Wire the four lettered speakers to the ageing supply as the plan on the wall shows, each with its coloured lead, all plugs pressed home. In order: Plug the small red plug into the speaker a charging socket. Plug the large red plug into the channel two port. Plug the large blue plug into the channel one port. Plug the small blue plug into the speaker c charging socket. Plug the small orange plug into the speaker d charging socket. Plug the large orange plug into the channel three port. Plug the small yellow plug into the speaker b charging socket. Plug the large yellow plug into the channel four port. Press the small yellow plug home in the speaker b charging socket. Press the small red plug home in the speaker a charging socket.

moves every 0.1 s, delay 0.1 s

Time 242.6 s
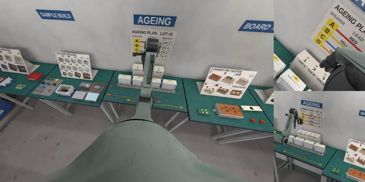C555 R513623402501600499497501600115t519487648i527625649m505626650r484626645e509632320

hold
Rm500498500
Ri497500500m500477498r500488501
Ri495500500m501448482r500451492
Ri493500499m502436455r502430465
Rm502453450r503440438
Rm502480464r504472445
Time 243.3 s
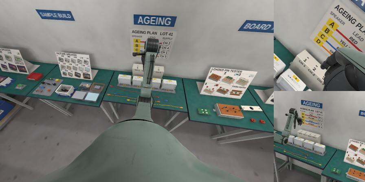C555 R513623402501600499497501600086t519487648i521622649m506563619r484563624e509633320

hold
Rm500498492r500500491
Rm500500494
Rm500500496 B500500502
B500500507
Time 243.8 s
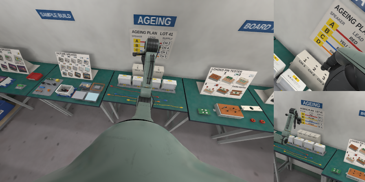C555 R513623402501600499497501600080t520487647i520621650m508553590r487548580e509632320

B500500514
B500500522
R498500500 B500500529
B500500535
B500500540
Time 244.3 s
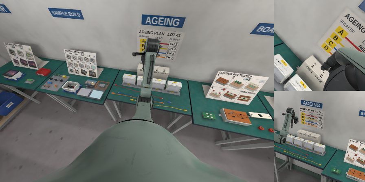C555 R512623402500600499497501600081t520487647i520621650m508553590r487548580e510632320

B500500546
B500500551
R499500500 B500500555
B500500559
B500500562
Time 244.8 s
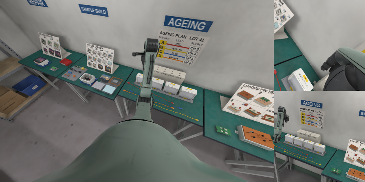C555 R512623402501600499497501600081t520487647i520621650m508553590r487548580e511633320

B500500564
B500500566
B500500567
B500500567
B500500566
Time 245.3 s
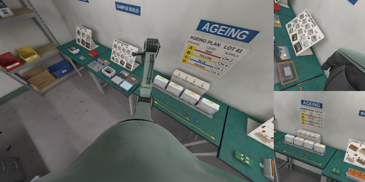C555 R512623402501600499497501600081t520487647i520621650m508553590r487548580e509633320

B500500565
B500500562
B500500559
B500500556
B500500552
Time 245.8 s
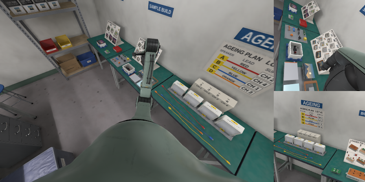C555 R512623402501600499497501600081t520487647i520621650m508553590r487548580e511633320

B500500547
B500500542
B500500536
B500500530
R501500500 B500500523
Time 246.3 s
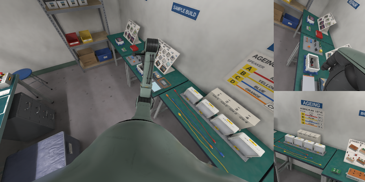C555 R512623403501600499497501600081t520487647i520621650m508553590r487548580e510633320

B500500516
R502500500 B500500509
B501500502
B505500492
B512500482
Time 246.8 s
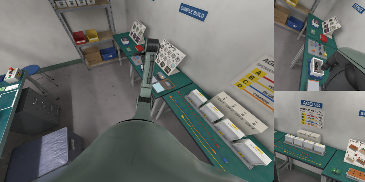C555 R513623403501600499497501600081t520487647i520621650m508553590r487548580e509633320

B519500472
R502501502 B526499463
B531499454
B536498449
B540498444
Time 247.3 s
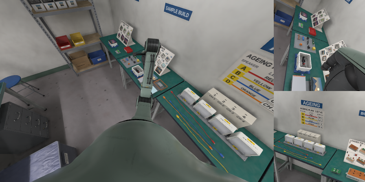C555 R513623402501600499497501600081t520487647i520621650m508553590r487548580e508632318

B542498441
R501501501 B543498439
B544497437
B543497438
B541498443
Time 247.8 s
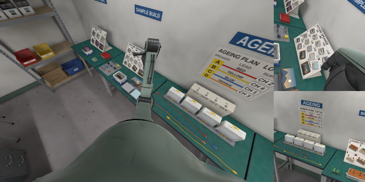C555 R514623402501600499497501600081t520487647i520621650m508553590r487548580e508632318

B538498449
B534498453
R499499499 B528499460
B522499469
R499499498 B515499478
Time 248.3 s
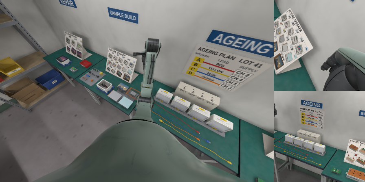C555 R513623402500600499497501600081t520487647i520621650m508553590r487548580e508632318

B509499488
R498499499 B503499494
R498499499 B500499491
B499499480
B499499468
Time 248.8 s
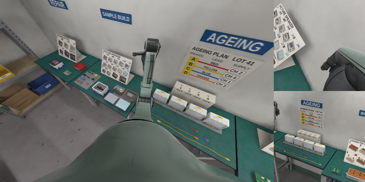C555 R513623402501600499497501600081t520487647i520621650m508553590r487548580e509632320

R503500500 B500499459
B500499451
R501500500 B500499445
B500499441
B500499440
